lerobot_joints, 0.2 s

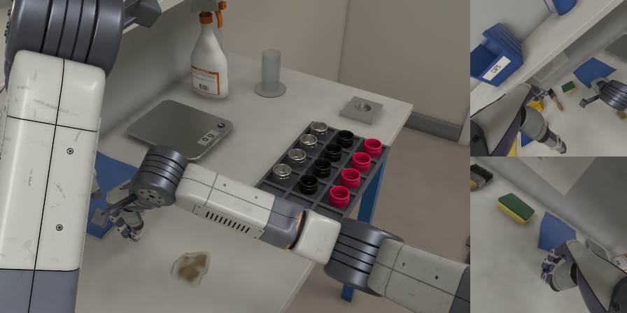R joints 52 27 -32 73 25 -77 31, 722 -285 39, 0 0 -100, 98 -21 0, 4, tips 15 36 124, 24 55 125, 7 56 126, -10 40 63, -21 39 57. L joints 94 -17 -40 57 27 -110 46, 614 -116 368, 0 0 -100, -100 0 0, 96, tips 15 12 123, 21 -106 124, 4 -106 125, -13 -107 122, -28 -104 102. Torso joints 680. Camera 228 105 709, 43 -64 -64, -84 -54 -2
{"right_j1.pos": 51.7, "right_j2.pos": 26.9, "right_j3.pos": -32.3, "right_j4.pos": 72.7, "right_j5.pos": 24.9, "right_j6.pos": -77.0, "right_j7.pos": 30.7, "right_grip.pos": 5, "right_thumb_x.pos": 15.1, "right_thumb_y.pos": 36.1, "right_thumb_z.pos": 124.0, "right_index_x.pos": 23.5, "right_index_y.pos": 55.2, "right_index_z.pos": 125.1, "right_middle_x.pos": 6.5, "right_middle_y.pos": 55.8, "right_middle_z.pos": 125.6, "right_ring_x.pos": -9.9, "right_ring_y.pos": 40.1, "right_ring_z.pos": 63.0, "right_little_x.pos": -20.9, "right_little_y.pos": 39.3, "right_little_z.pos": 56.8, "left_j1.pos": 94.0, "left_j2.pos": -16.8, "left_j3.pos": -40.4, "left_j4.pos": 57.1, "left_j5.pos": 26.8, "left_j6.pos": -109.9, "left_j7.pos": 46.2, "left_grip.pos": 100, "left_thumb_x.pos": 15.0, "left_thumb_y.pos": 12.0, "left_thumb_z.pos": 123.1, "left_index_x.pos": 21.1, "left_index_y.pos": -105.6, "left_index_z.pos": 124.2, "left_middle_x.pos": 4.0, "left_middle_y.pos": -106.2, "left_middle_z.pos": 125.3, "left_ring_x.pos": -12.6, "left_ring_y.pos": -106.9, "left_ring_z.pos": 121.5, "left_little_x.pos": -28.1, "left_little_y.pos": -104.4, "left_little_z.pos": 102.2, "t1.pos": 680.4}

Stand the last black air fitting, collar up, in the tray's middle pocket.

{"right_j1.pos": 52.6, "right_j2.pos": 27.0, "right_j3.pos": -32.0, "right_j4.pos": 73.2, "right_j5.pos": 25.4, "right_j6.pos": -78.4, "right_j7.pos": 30.5, "right_grip.pos": 0, "right_thumb_x.pos": 15.6, "right_thumb_y.pos": 41.1, "right_thumb_z.pos": 122.6, "right_index_x.pos": 23.1, "right_index_y.pos": 52.8, "right_index_z.pos": 124.2, "right_middle_x.pos": 5.7, "right_middle_y.pos": 52.3, "right_middle_z.pos": 123.8, "right_ring_x.pos": -9.9, "right_ring_y.pos": 40.7, "right_ring_z.pos": 60.9, "right_little_x.pos": -20.9, "right_little_y.pos": 39.8, "right_little_z.pos": 54.9, "left_j1.pos": 94.0, "left_j2.pos": -16.9, "left_j3.pos": -40.4, "left_j4.pos": 57.1, "left_j5.pos": 26.8, "left_j6.pos": -109.8, "left_j7.pos": 46.2, "left_grip.pos": 100, "left_thumb_x.pos": 15.0, "left_thumb_y.pos": 12.0, "left_thumb_z.pos": 123.1, "left_index_x.pos": 21.1, "left_index_y.pos": -105.6, "left_index_z.pos": 124.2, "left_middle_x.pos": 4.0, "left_middle_y.pos": -106.2, "left_middle_z.pos": 125.3, "left_ring_x.pos": -12.6, "left_ring_y.pos": -106.9, "left_ring_z.pos": 121.5, "left_little_x.pos": -28.1, "left_little_y.pos": -104.4, "left_little_z.pos": 102.2, "t1.pos": 680.3}
